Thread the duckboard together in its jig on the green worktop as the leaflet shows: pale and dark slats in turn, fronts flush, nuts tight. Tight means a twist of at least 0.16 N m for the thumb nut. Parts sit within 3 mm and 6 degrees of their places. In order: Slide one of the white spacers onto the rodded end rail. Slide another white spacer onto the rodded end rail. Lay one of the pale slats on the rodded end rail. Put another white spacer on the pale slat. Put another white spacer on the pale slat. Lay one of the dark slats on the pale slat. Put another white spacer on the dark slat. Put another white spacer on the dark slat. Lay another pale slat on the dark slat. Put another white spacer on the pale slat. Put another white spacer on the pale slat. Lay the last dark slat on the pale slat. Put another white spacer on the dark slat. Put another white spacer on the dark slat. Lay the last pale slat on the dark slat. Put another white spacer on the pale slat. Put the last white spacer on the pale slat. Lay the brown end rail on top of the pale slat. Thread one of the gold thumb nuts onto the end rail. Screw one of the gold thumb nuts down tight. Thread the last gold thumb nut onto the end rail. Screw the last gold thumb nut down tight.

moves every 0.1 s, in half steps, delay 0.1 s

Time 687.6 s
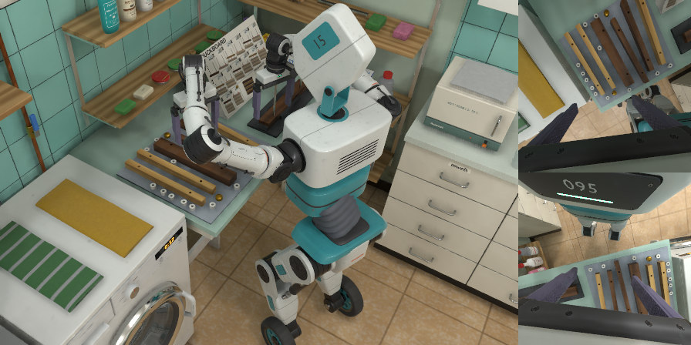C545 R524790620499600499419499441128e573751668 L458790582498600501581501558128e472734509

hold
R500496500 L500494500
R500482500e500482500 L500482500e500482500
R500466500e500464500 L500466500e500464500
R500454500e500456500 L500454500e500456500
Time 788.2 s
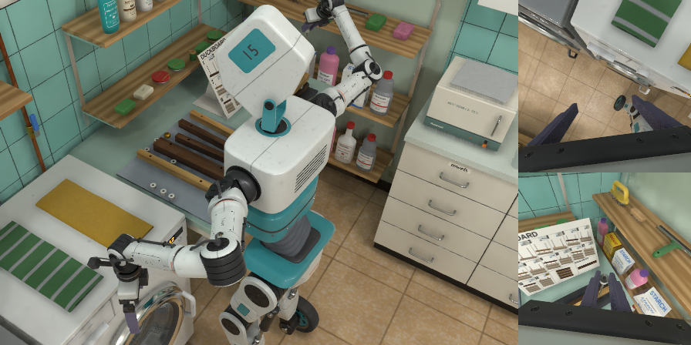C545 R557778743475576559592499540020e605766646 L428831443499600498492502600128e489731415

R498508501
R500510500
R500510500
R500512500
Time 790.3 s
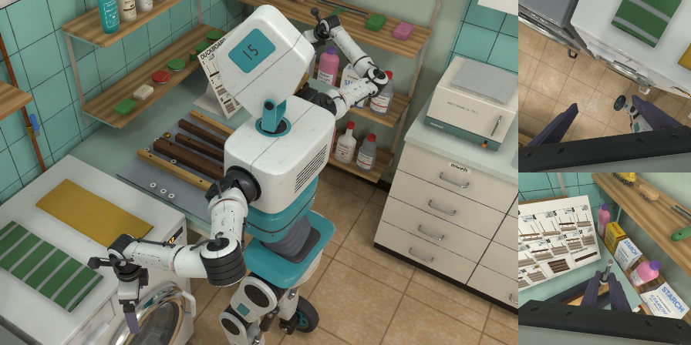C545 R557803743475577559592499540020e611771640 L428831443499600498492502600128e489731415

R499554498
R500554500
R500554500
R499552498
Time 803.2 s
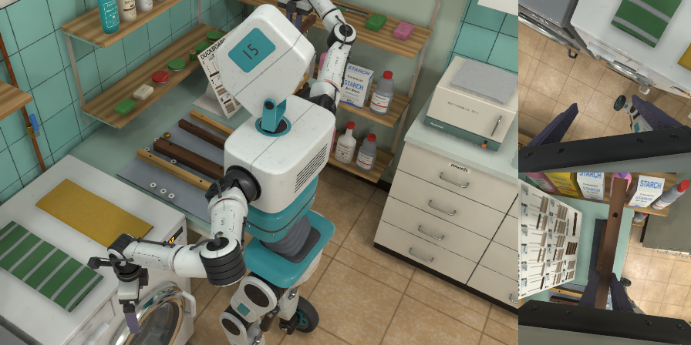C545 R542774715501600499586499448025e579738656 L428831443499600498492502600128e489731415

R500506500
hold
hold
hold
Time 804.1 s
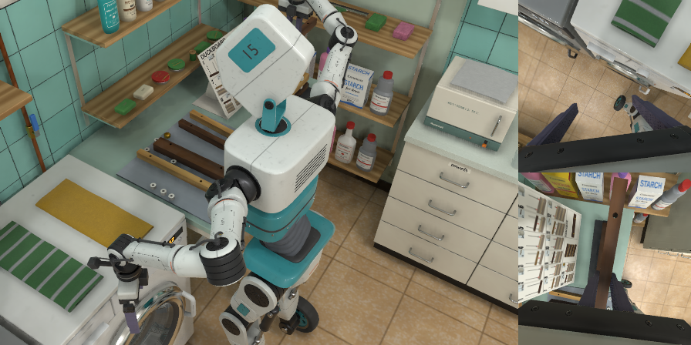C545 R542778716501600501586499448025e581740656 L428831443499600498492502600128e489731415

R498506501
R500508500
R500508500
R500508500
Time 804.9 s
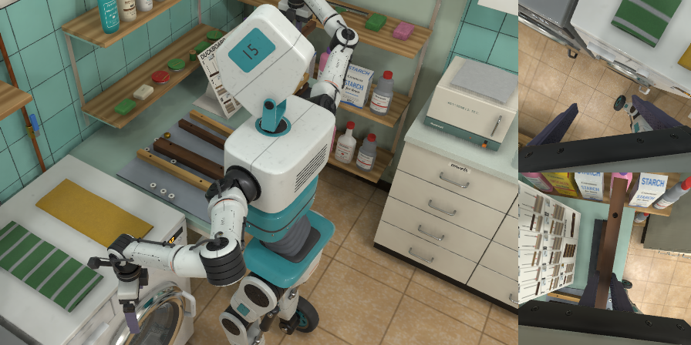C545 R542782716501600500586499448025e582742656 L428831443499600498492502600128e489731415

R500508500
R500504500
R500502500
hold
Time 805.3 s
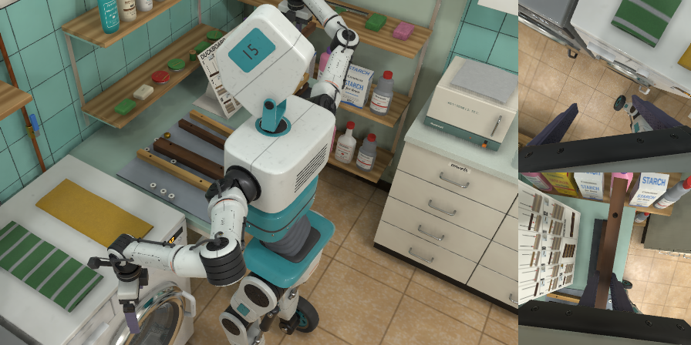C545 R542783716501600500586499448025e582742656 L428831443499600498492502600128e489731415

hold
hold
R499504498
R499514498
R500526500
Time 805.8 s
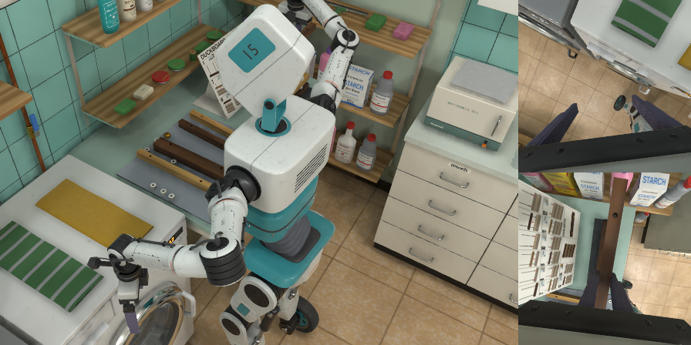C545 R542784716501600500586499448025e583743656 L428831443499600498492502600128e489731415

R500536500
R500542500
R500546500
R500544500
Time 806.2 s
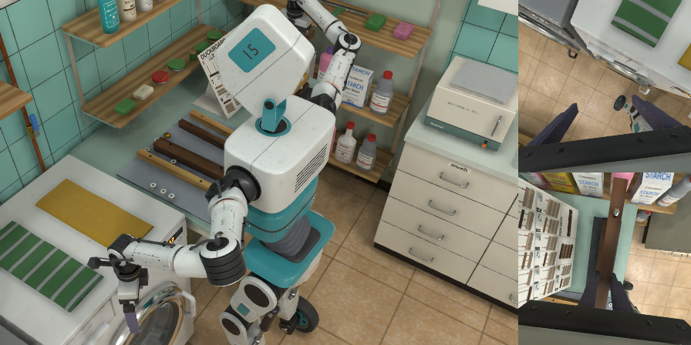C545 R542792716501600500586499448025e585747656 L428831443499600498492502600128e489731415

R500544500
R500544500
R500546500
R500544500
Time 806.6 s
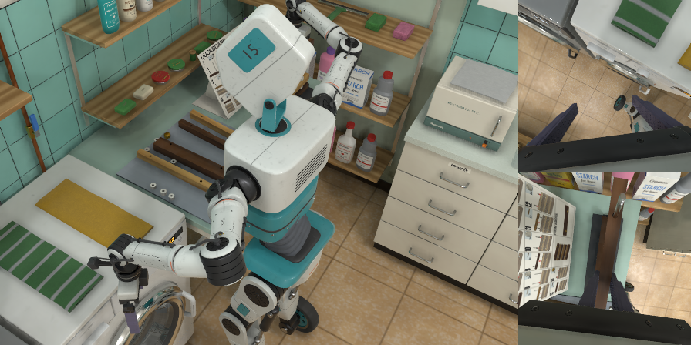C545 R542803716501600500586499448025e587751656 L428831443499600498492502600128e489731415

R500544500
R499544498
R499544498
R500544500
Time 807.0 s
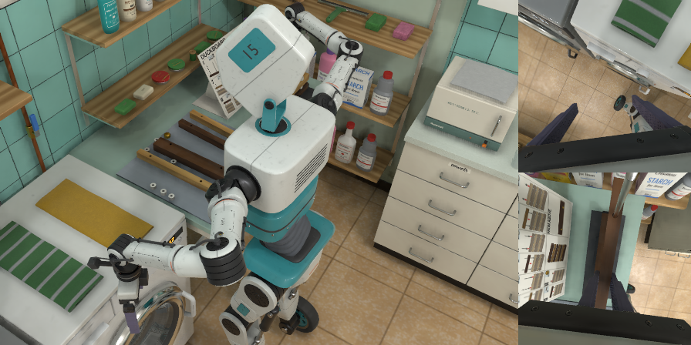C545 R542813716501600500586499448025e589754656 L428831443499600498492502600128e489731415

R500544500
R500544500
R500544500
R500542500
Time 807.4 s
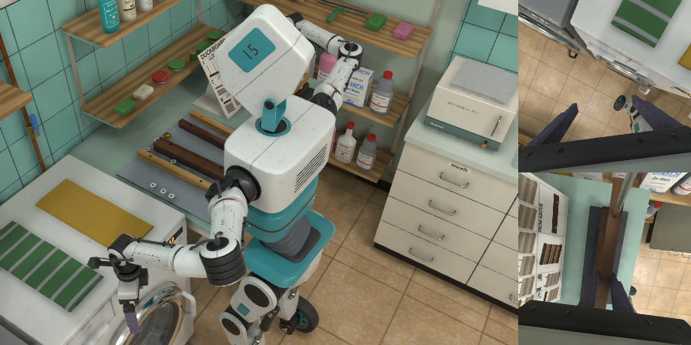C545 R542824716501600500586499448025e589756656 L428831443499600498492502600128e489731415

R500542500
R500538500
R500530500
R500518500
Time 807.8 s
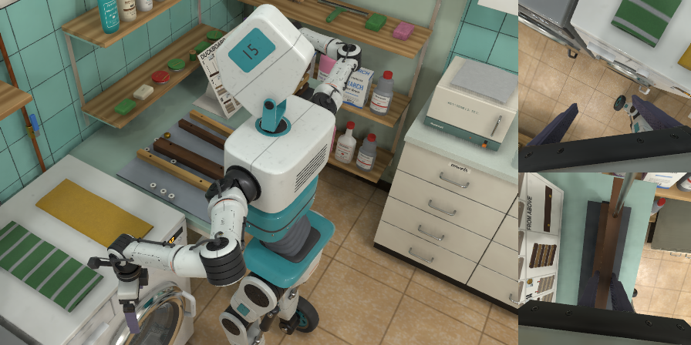C545 R542833716501600500586499448025e589757656 L428831443499600498492502600128e489731415

hold
hold
hold
R500500500
R500502500500500500515
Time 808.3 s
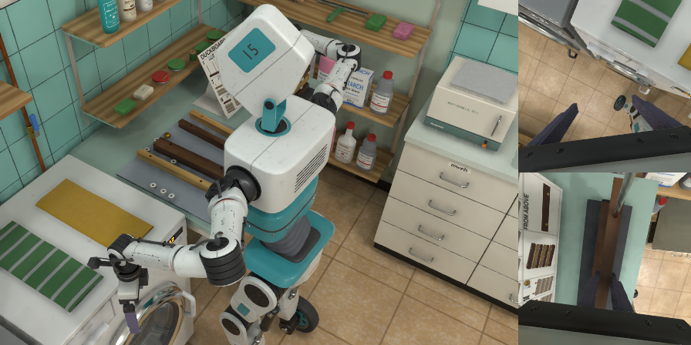C545 R542834716501600500586499448025e589758656 L428831443499600498492502600128e489731415

R500502500500500500511
hold
R500498500
hold
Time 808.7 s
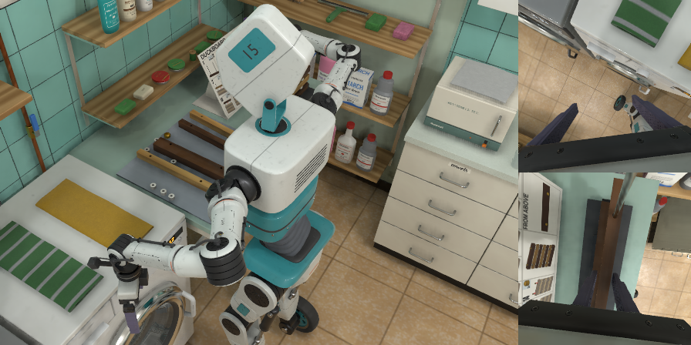C545 R542835716501600500586499448036e589758656 L428831443499600498492502600128e489731415

hold
R500498500
R500490500
R502478499
R502462499
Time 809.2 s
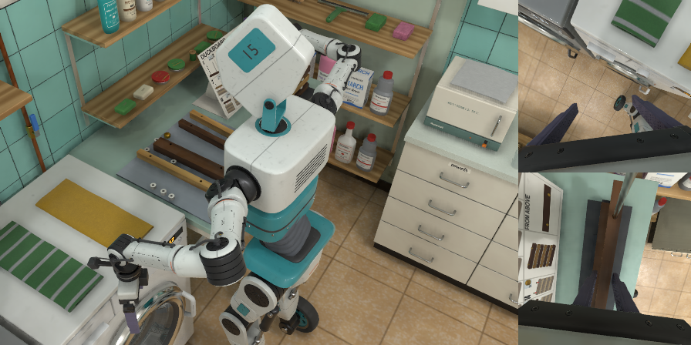C545 R542833716501600500586499448036e589757656 L428831443499600498492502600128e489731415

R500454500
R500462500
R500474500
R500488500
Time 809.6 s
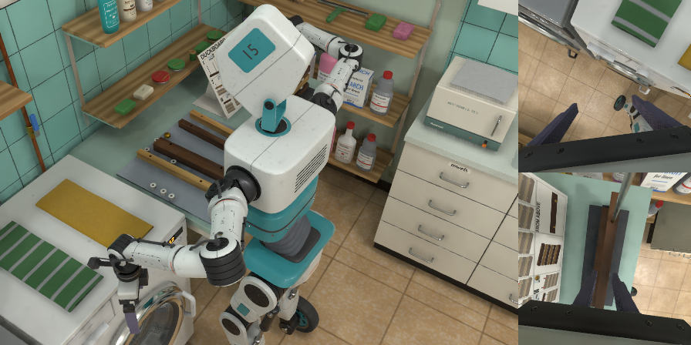C545 R542825716501600500586499448036e590757655 L428831443499600498492502600128e489731415

hold
hold
R499500498
hold
R502496499
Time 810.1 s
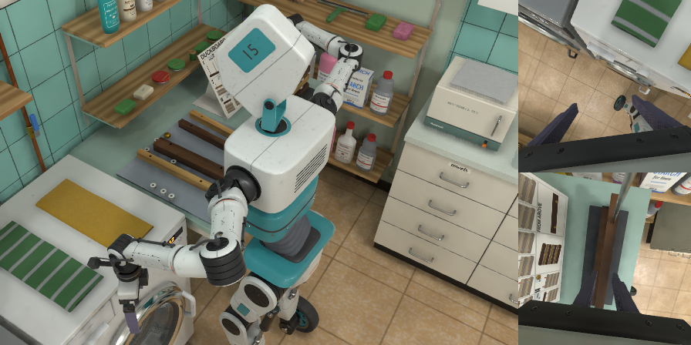C545 R542824716501600500586499448036e590757655 L428831443499600498492502600128e489731415

R508482493
R516462487500498500500
R524442477498496501500
R527426471498494501500
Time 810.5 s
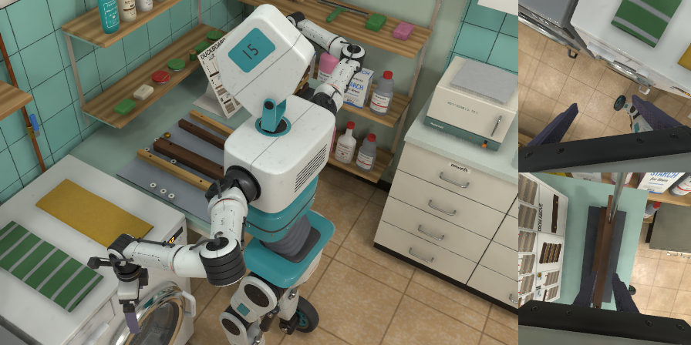C545 R544819714501600500586499449036e592757654 L427831443499600498492502600128e489731415

R526426465500490500500
R519436460499486498500
R503458448499480498500
R487478439501472497500
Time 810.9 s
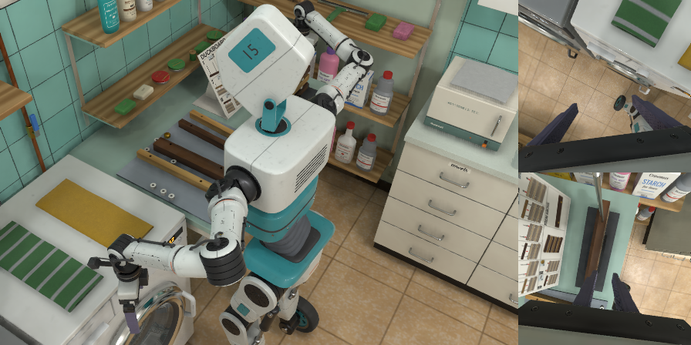C545 R549804707500600500589500455036e598760651 L428831443499600498492502600128e489731415

R478492432501468497500
R472498429502466499500
R471500427502464499500
R470500425502464499500
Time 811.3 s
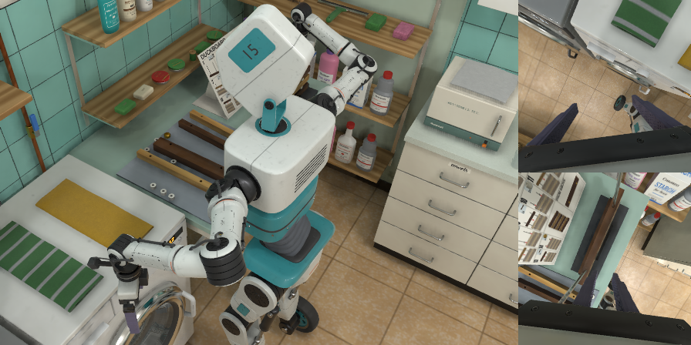C545 R544801692501600503597499477036e601764649 L428831443499600498492502600128e489731415

R466500427502464499500
R460502433502464499500
R448510440503464501500
R438518445504466503500
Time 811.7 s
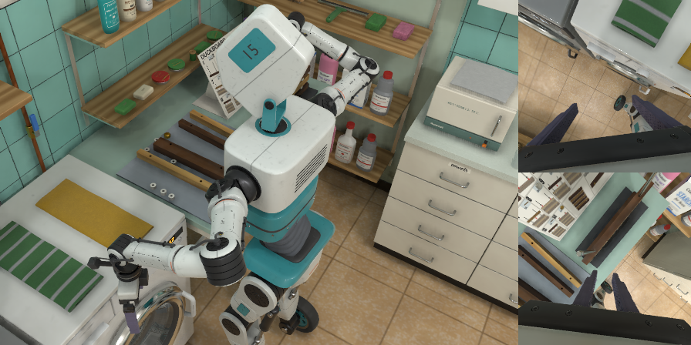C545 R537800677501600507600499504036e602765648 L428831443499600498492502600128e489731415

R430522452506466503500
R424522458506466503500
R422522459506466503500
R424522458507466505500
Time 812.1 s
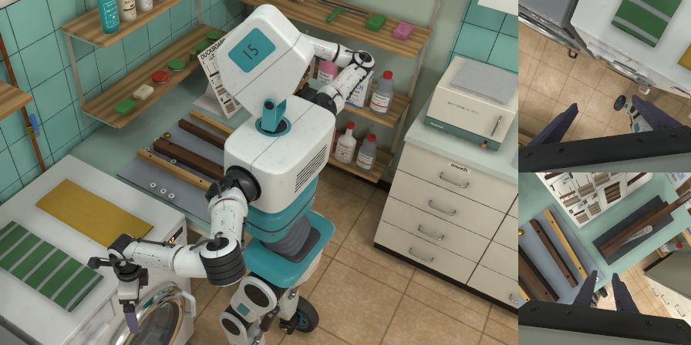C545 R521805666497599512596499529036e597760652 L428831443499600498492502600128e489731415

R423522456507466505500
R420522455508466507500e449462519
R418528459508468507500
R417530466508474510495
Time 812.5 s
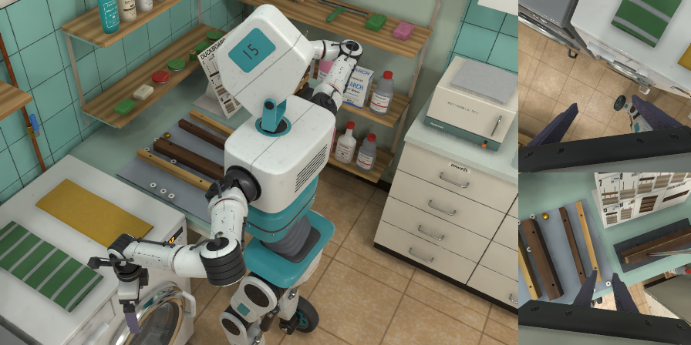C545 R504810656491598517585499553036e586752657 L428831443499600498492502600128e489731415

R417534466508478510500
R415534467508480510500
R416534464509482511500
R420534462509482511500
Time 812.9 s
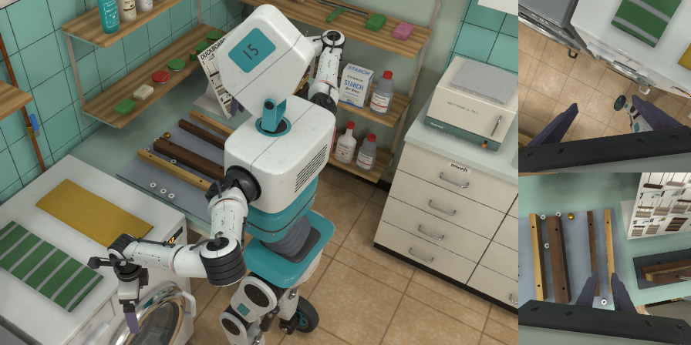C545 R486817648483596521574499567031e570747660 L428831443499600498492502600128e489731415

R420532455509482511500e418488500
R422530450509482511500
R423528444507482512500
R424528441507484512500
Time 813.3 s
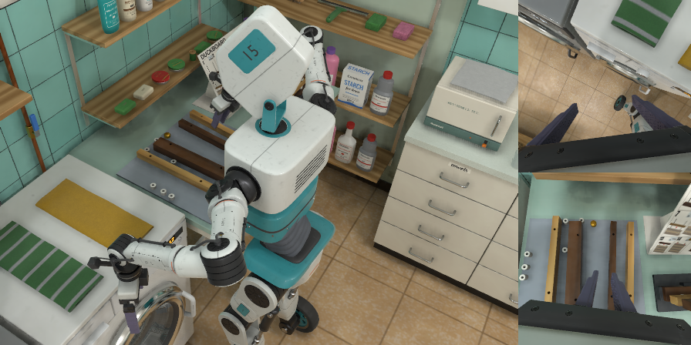C545 R471823639474594524565499576031e551744661 L428831443499600498492502600128e490731415

R429530439507484512500e413508484
R435528433506482510500
R441526427506482510500
R445524425505482513500e424518471
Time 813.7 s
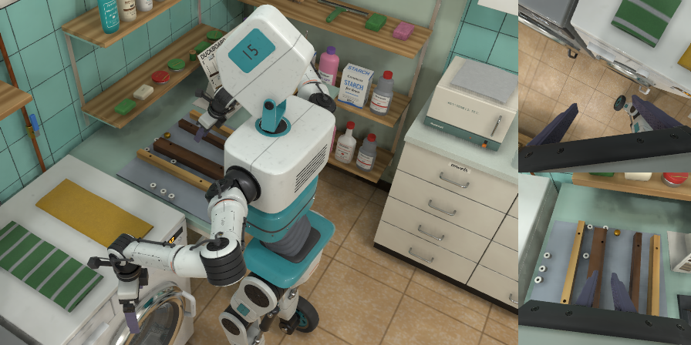C545 R454830624463589525554499584031e532746657 L427831443499600498492502600128e489731415

R445524425505484513500
R447526424504484511500
R452526421504482511500e435528461
R457522419504482511500
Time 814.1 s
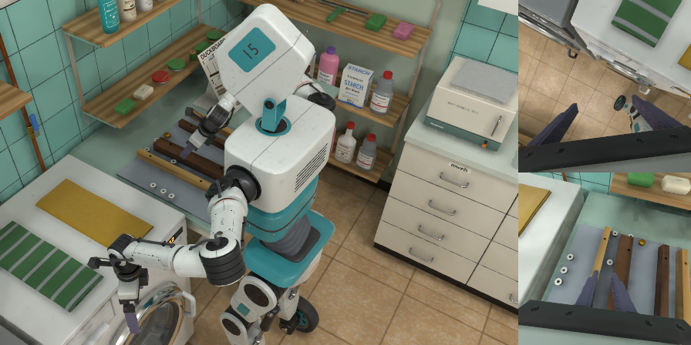C545 R442836607453585523543499590031e515751650 L428831443499600498492502600128e489730415

R464520415504484511500
R468520413502484512500e445530450
R472522417502484512500
R480528427503486510500
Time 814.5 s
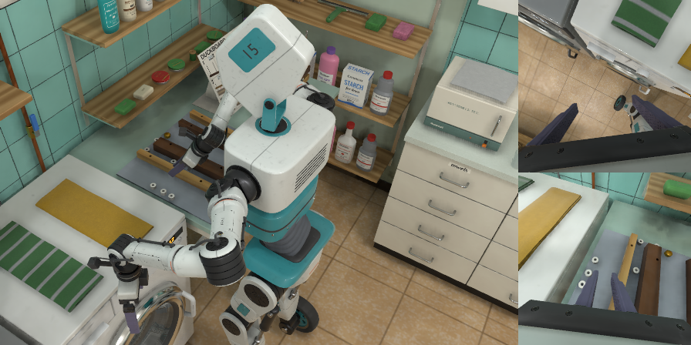C545 R433841588443580519531499595031e501758639 L428831443499600498492502600128e489731415

R488538449501490506500
R494544473e487534480
R500538491 Le500500500
R503528496
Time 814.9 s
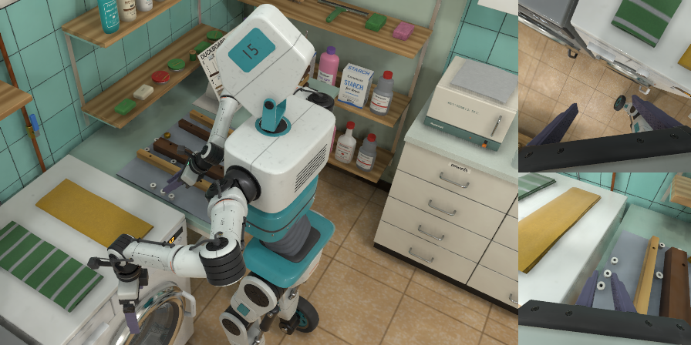C545 R431847577438577516524499597031e495766632 L428831443499600498492502600128e489730415

R502514499
hold
R501502502
hold
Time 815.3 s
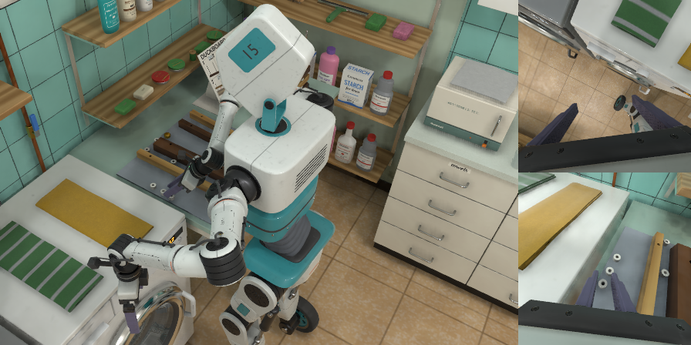C545 R431852576438577516524500597031e494769631 L428831443499600498492502600128e489731415

hold
hold
R503504498500498500500
R506508494
R504514495e497506495
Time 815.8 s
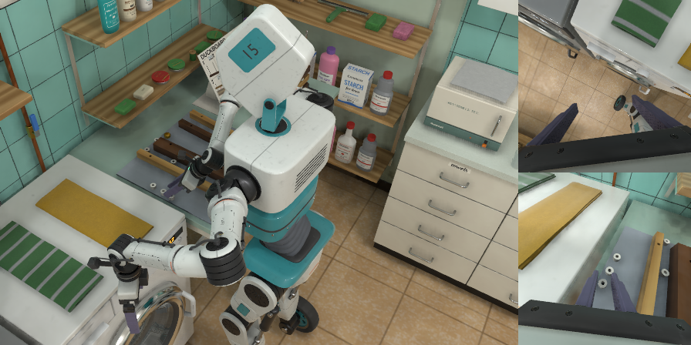C545 R431853576438577515523500597031e495769631 L428831443499600498492502600128e489731415

R501518497
R500518500
R502516499
R502512499
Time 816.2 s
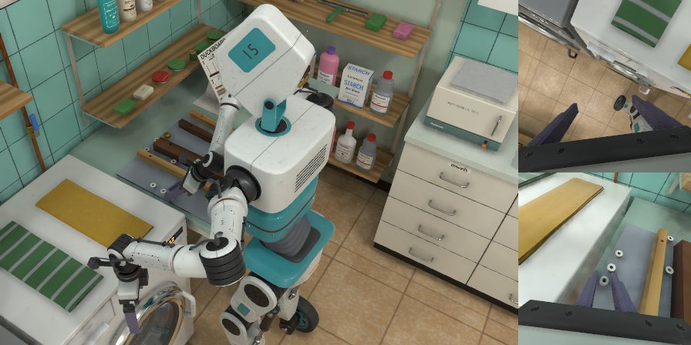C545 R431856575438577515523500597031e494771630 L427831443499600498492502600128e489731415

R500510500
hold
hold
R499500498500498500470
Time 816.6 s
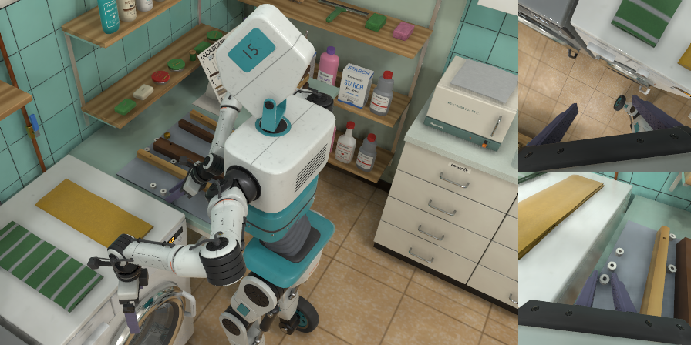C545 R432858575438577515523500597031e494773630 L428831443499600498492502600128e489731415

hold
hold
hold
hold
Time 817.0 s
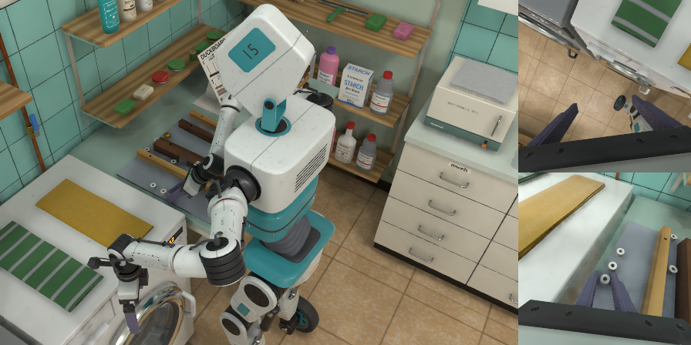C545 R432858575438577515522500598029e494773630 L428831443499600498492502600128e489731415

hold
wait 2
R502480499
R502460499e498470505
R500444509500502500500
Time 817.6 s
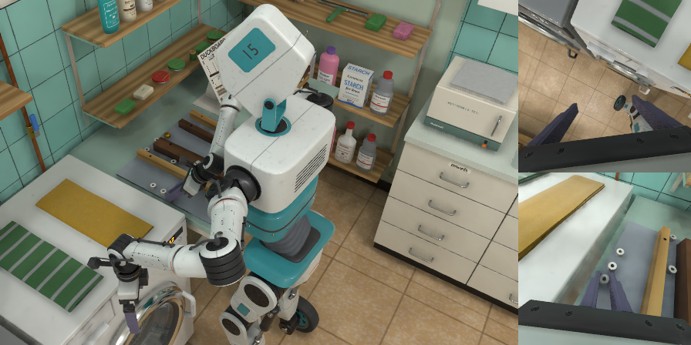C545 R432857575437577514522500598021e494772630 L427831443499600498492502600128e489731415

R499436523
R500442546500504500500e526450534
R501452564500506500500
R502456574500508500500
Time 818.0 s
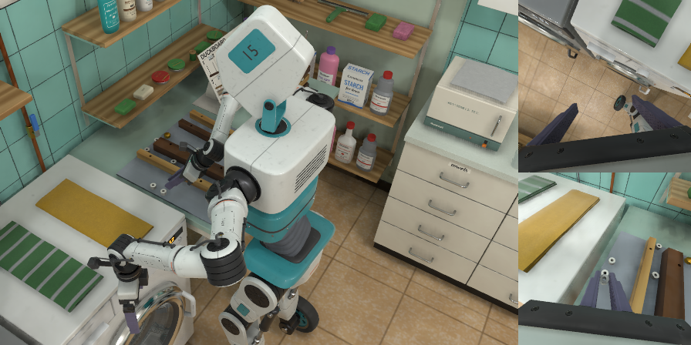C545 R432844580437577515524500597021e498762635 L428831443499600498492502600128e489731415

R504458578500508500500
R507456578500506500500e556458542
R510456577500506500500
R515458576500508500500
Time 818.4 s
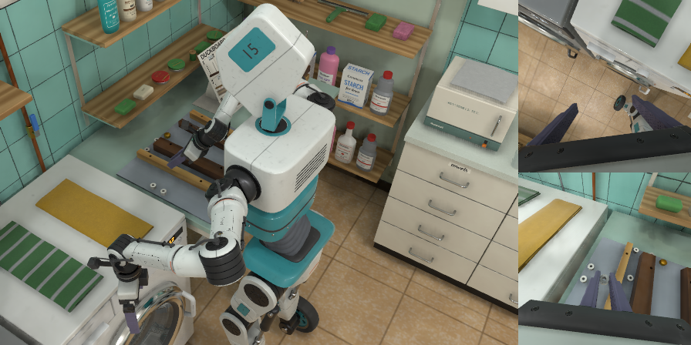C545 R433834597438576518529500596021e509753646 L427831443499600498492502600128e489731415

R517458575500508500500e561468532
R520462573500508500500
R524462572502508499500
R528462571502508499500e567476522
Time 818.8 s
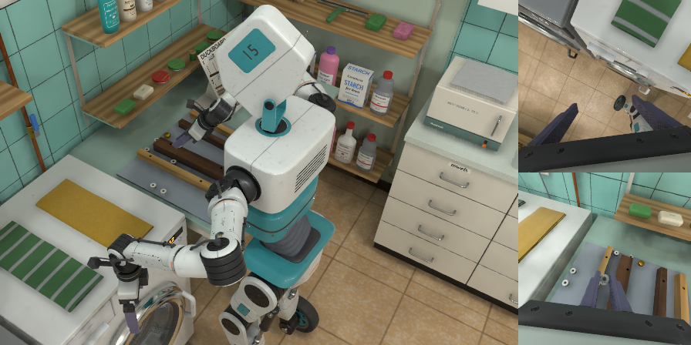C545 R437825614439576522534501594021e523746654 L427831443499600498492502600128e489731415

R530460570500508500500
R535460567500508500500
R540458565500508500500e578482514
R545456564502508499500
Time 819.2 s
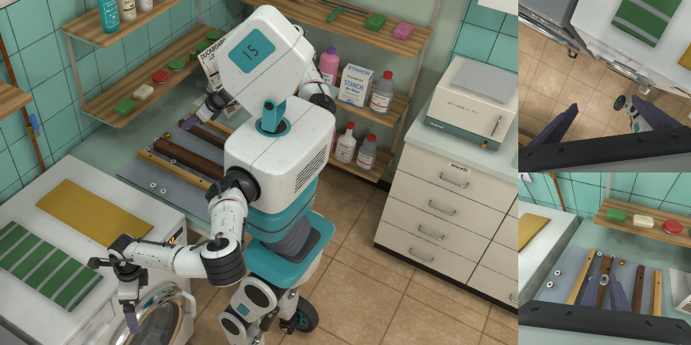C545 R444816629440576525540500592021e540742658 L428831443499600498492502600128e489731415

R547458563502508499500
R551460559499508498500
R553460555499508498500e584502499
R557458553500508500500
